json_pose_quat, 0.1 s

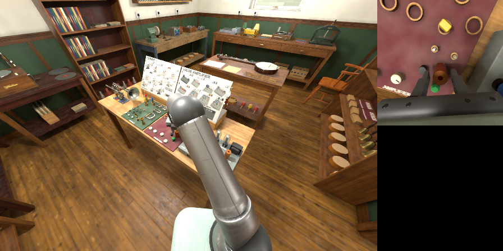R 583 283 61, 9 -2 -100, -12 -99 1, 43. Head 5 46. Camera 13 157 718, 70 6 -72, 8 -100 0
{"arm": {"position": [0.583, 0.283, 0.061], "rotation": [0.005, 0.997, -0.059, 0.043], "gripper": 0.043}, "head": [0.079, 0.799]}

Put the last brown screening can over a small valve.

{"arm": {"position": [0.583, 0.282, 0.057], "rotation": [0.004, 0.997, -0.059, 0.044]}, "head": [0.077, 0.799]}
